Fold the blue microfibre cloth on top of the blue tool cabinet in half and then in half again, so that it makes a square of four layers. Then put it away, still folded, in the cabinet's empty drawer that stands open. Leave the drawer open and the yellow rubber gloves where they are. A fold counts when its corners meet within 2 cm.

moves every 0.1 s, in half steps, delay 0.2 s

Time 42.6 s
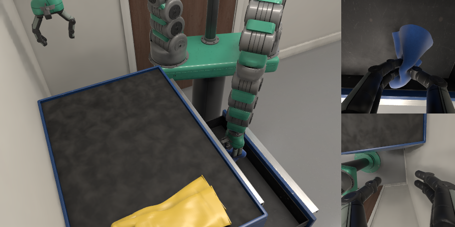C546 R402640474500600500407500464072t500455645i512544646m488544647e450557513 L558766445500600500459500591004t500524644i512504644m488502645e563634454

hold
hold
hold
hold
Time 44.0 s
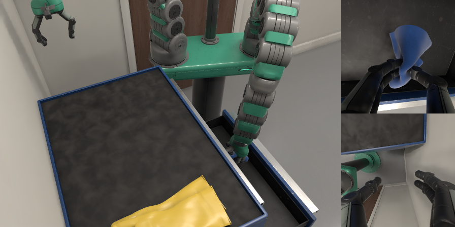C546 R402640474500600500407500464072t500455645i512544646m488544647e450557513 L561770439494599514459485590003t500524644i512504644m488503645e576641444

L524526463522500510500m500518489
L521524470518500508500
L513516477513500506500
L505510489507500503500
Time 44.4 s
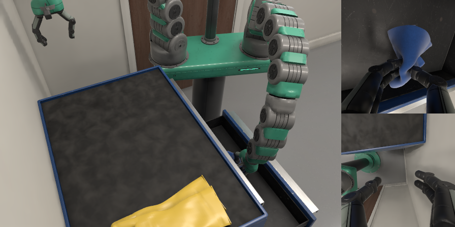C546 R402640474500600500407500464072t500455645i512544646m488544647e450557513 L566775431485594532461465585003t500525644i512505644m488504644e586653435

hold
hold
hold
hold
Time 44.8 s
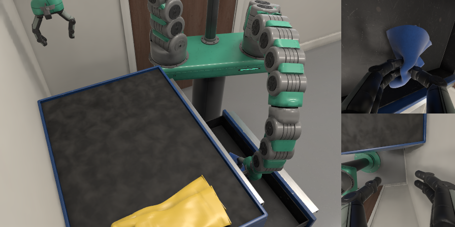C546 R402640474500600500407500464072t500455645i512544646m488544647e450557513 L568777428482591538463458583003t500525644i512505644m488504644e586659433

hold
hold
L502506492503494493500
L504514482506486487500
L505520474508478482500
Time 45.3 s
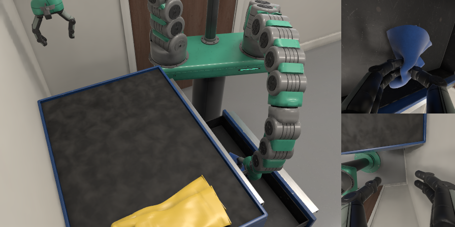C546 R402640474500600500407500464072t500455645i512544646m488544647e450557513 L568778428483591538462458583003t500525644i512505644m488504644e586659433

L508524468510474478500
L506524468509472476500e459552490
L507524466509472476500
L505520471507476479500
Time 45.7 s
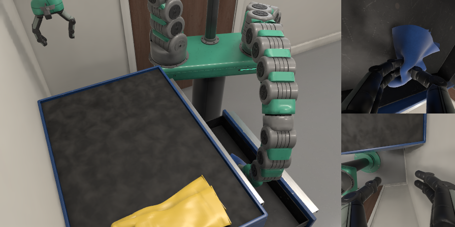C546 R402640474500600500407500464072t500455645i512544646m488544647e450557513 L569782422489590542444460573003t500525644i512505644m488504645e580666430

L504518482505482485500
hold
L501502498500496496500
L500500500
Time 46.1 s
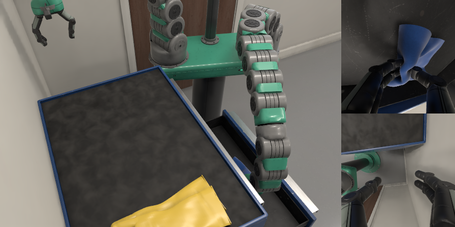C546 R402640474500600500407500464072t500455645i512544646m488544647e450557513 L571786417494589545429464561003t500525644i512505644m488504645e574676428

hold
hold
L501504498
L501508498t500480492i500507495m500508494
L501508498500500500500t500496498i500483502m500484501
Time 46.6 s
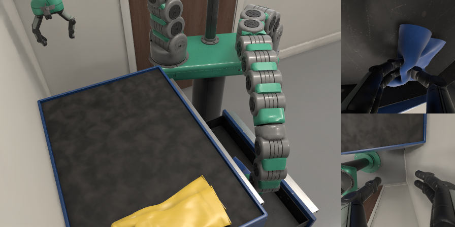C546 R402640474500600500407500464072t500455645i512544646m488544647e450557513 L571786417494589545429465561003t500525644i512505644m488504645e573676428

L502508496t500510501i500464503m500469502
Lt500515502i500466503m500464502
L502500496t500517502i500469501m500467500
L506490492t500508501i500483500m500482500
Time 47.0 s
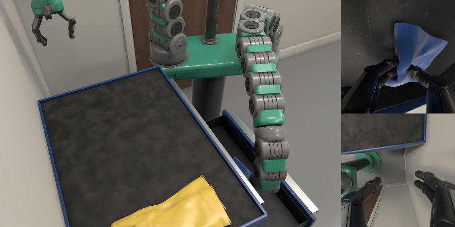C546 R402640474500600500407500464072t500455645i512544646m488544647e450557513 L571787417494589545429465561016t500524644i512492645m488491646e573678428

L513478486t500502500i500492500m500493500
L519454482497502501500i500498500
L520432485494506499500m500501500
L511428494487510499500e508418521
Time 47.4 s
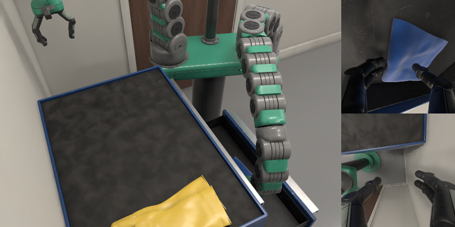C546 R402640474500600500407500464072t500455645i512544646m488544647e450557513 L572786416494589545429465561059t500539646i512464647m488462647e574677428

L498434504482514501500e505412533
L491442515482516501500
L490438513481518502500
L490434513481516502500
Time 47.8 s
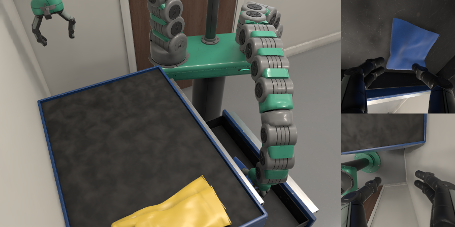C546 R402640474500600500407500464072t500455645i512544646m488544647e450557513 L574772414497593537433471568059t500539646i512463647m488463647e577661431

L489430515481516502500
L491426515480518500500
L493422515479518501500
L494422517479518501500
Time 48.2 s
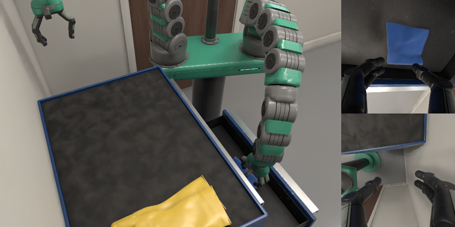C546 R402640474500600500407500464072t500455645i512544646m488544647e450557513 L572759417499597523442481579059t500539646i512463647m488463647e583642439

L493422515479516501500
L493432515481516502500
L498444514488512503500
L499464506492508503500
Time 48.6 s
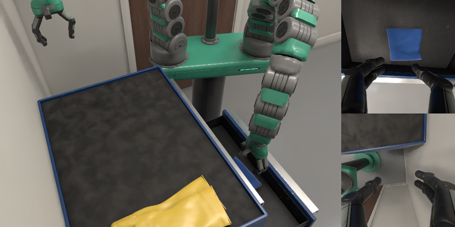C546 R402640474500600500407500464072t500455645i512544646m488544647e450557513 L570743420501600506453495588059t500539646i512463647m488463647e588623448

hold
hold
hold
L488508512500494500500
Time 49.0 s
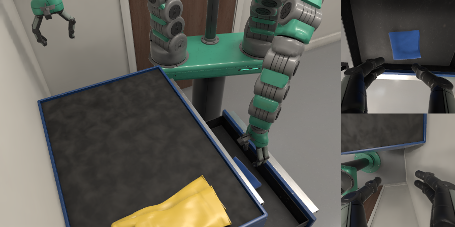C546 R402640474500600500407500464072t500455645i512544646m488544647e450557513 L570735421500600499459501591059t500539646i512463647m488463647e590614454

L475520526500488500500
L461532541500480500500
L452542551502474501500
L446548559502472501500
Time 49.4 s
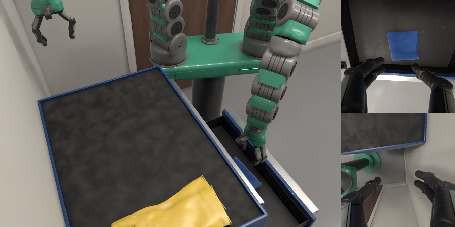C546 R402640474500600500407500464072t500455645i512544646m488544647e450557513 L567737424500600499456501590059t500539646i512463647m488463647e587615454

L444550558500472500500
L446548559500472500500
L445546556499472502500
L448542555499470502500
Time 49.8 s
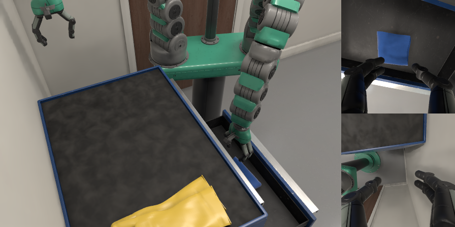C546 R402640474500600500407500464072t500455645i512544646m488544647e450557513 L557747435501600500439501579059t500539646i512463647m488463647e573619455

L453542553499470502500
L459548550501476503500
L465556543501482503500
L470568537
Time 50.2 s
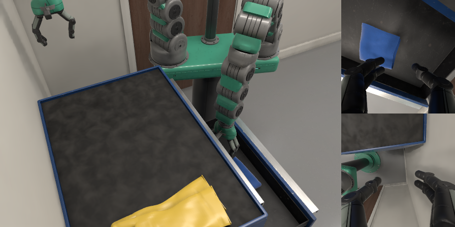C546 R402640474500600500407500464072t500455645i512544646m488544647e450557513 L546756446501600499424501565059t500539646i512463647m488463647e557625460

L472578527
L473582516
L473582510500500500500
L470570499
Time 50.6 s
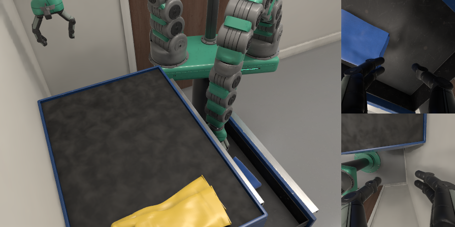C546 R402640474500600500407500464072t500455645i512544646m488544647e450557513 L539770454501600500419501558059t500539646i512463647m488463647e546637460

L464560492
L465540486
L474526490
L486512496
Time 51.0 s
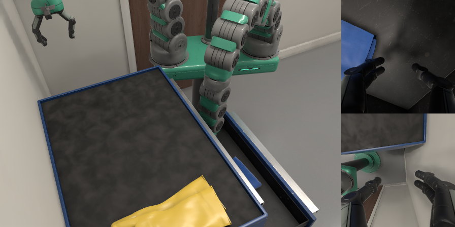C546 R402640474500600500407500464072t500455645i512544646m488544647e450557513 L533785454501600501419501558059t500539646i512463647m488463647e537652458

hold
hold
L501500498
hold
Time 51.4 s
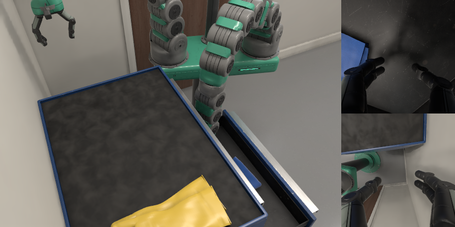C546 R402640474500600500407500464072t500455645i512544646m488544647e450557513 L529788453501600500419501558059t500539646i512463647m488463647e534656458

hold
L500500500497516497500
L501500503497534492500
L503500503495552487500
L503500503493562486500
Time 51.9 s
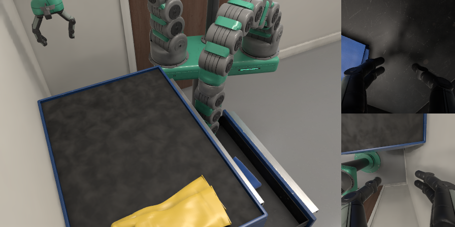C546 R402640474500600500407500464072t500455645i512544646m488544647e450557513 L530788453502600499423502564059t500539646i512463647m488463647e534656459

L502500505492568483500
L502498505492570483500
L504500506492570483500
L506502507492568483500
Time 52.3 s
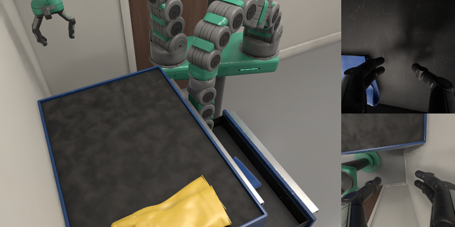C546 R402640474500600500407500464072t500455645i512544646m488544647e450557513 L530788454511599491460512591059t500539646i512463647m488463647e525656466

L505502509493568481500
L504500506493568481500
L503500503494564484500
L503502503495556487500
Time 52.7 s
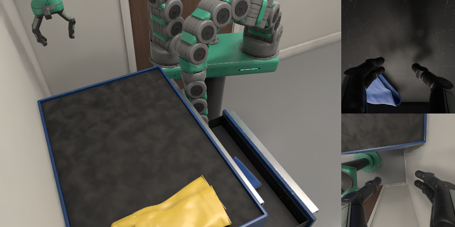C546 R402640474500600500407500464072t500455645i512544646m488544647e450557513 L532788455516597480510519598059t500539646i512463647m488463647e515659480

L503502503494546489500
L503500503495536491500
L501500503498522495500
hold
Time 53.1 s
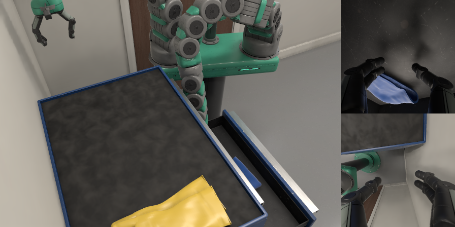C546 R402640474500600500407500464072t500455645i512544646m488544647e450557513 L532789456515594470547520586059t500539646i512463647m488463647e510663494

hold
hold
L500500500
hold
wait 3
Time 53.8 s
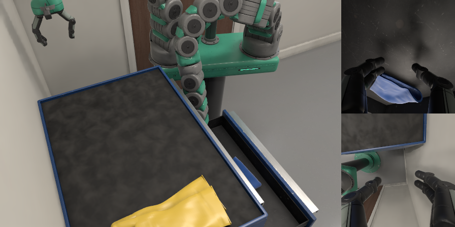C546 R402640474500600500407500464072t500455645i512544646m488544647e450557513 L532789456514594469553520583059t500539646i512463647m488463647e510664497

hold
Le500498496
hold
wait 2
Le501498494
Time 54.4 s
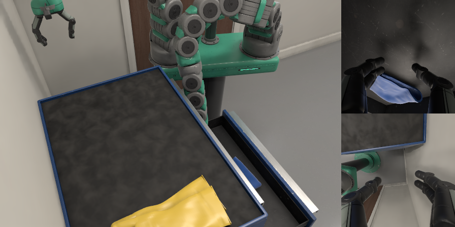C546 R402640474500600500407500464072t500455645i512544646m488544647e450557513 L532789456514594469552520583059t500539646i512463647m488463647e510664497

hold
hold
hold
Le501498494
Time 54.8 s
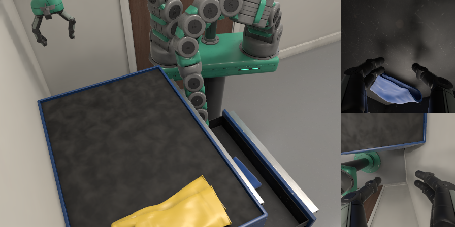C546 R402640474500600500407500464072t500455645i512544646m488544647e450557513 L532789456514594469552520583059t500539646i512463647m488463647e510664496

hold
L500500500
hold
Le501498494
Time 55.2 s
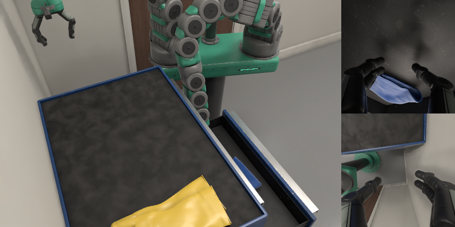C546 R402640474500600500407500464072t500455645i512544646m488544647e450557513 L532789456514594469552520583059t500539646i512463647m488463647e510664495

hold
hold
hold
Le502498492
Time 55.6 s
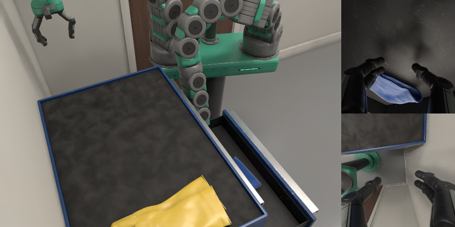C546 R402640474500600500407500464072t500455645i512544646m488544647e450557513 L532789456514594469552520583059t500539646i512463647m488463647e510664495

hold
hold
hold
Le502498490
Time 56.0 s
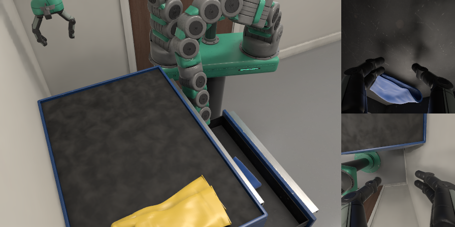C546 R402640474500600500407500464072t500455645i512544646m488544647e450557513 L532789456514594469552520583059t500539646i512463647m488463647e510663494

hold
hold
Le502498490
hold
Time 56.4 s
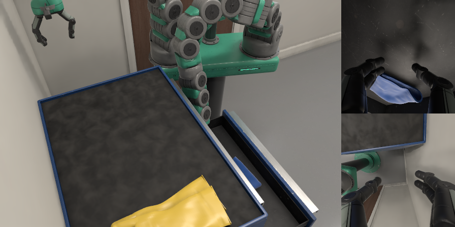C546 R402640474500600500407500464072t500455645i512544646m488544647e450557513 L532789456514594469552520583059t500539646i512463647m488463647e510663493

hold
Le503496488
hold
hold
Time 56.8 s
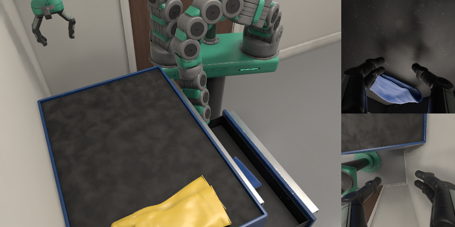C546 R402640474500600500407500464072t500455645i512544646m488544647e450557513 L532789456514594469553520583059t500539646i512463647m488463647e510663491

L499500497499500502500e506496483
Le508494477
L500500500e507496479
Le506496483
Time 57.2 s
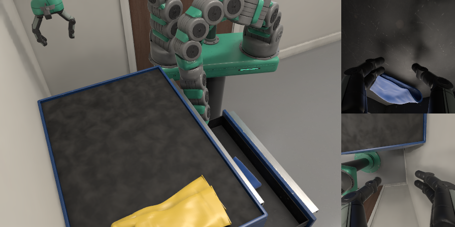C546 R402640474500600500407500464072t500455645i512544646m488544647e450557513 L532789456514594469552520583059t500539646i512463647m488463647e511662489

Le508496482
Le509496480
Le512496479
Le514496475
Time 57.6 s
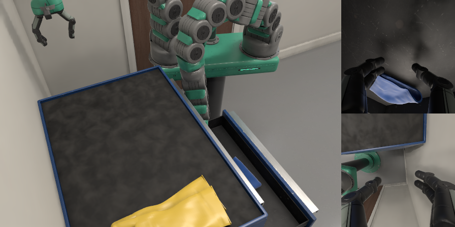C546 R402640474500600500407500464072t500455645i512544646m488544647e450557513 L532789456514594469552520583059t500539646i512463647m488463647e512661485

Le516496474
Le518496475
Le520498476
L502500501498508495500e504502495
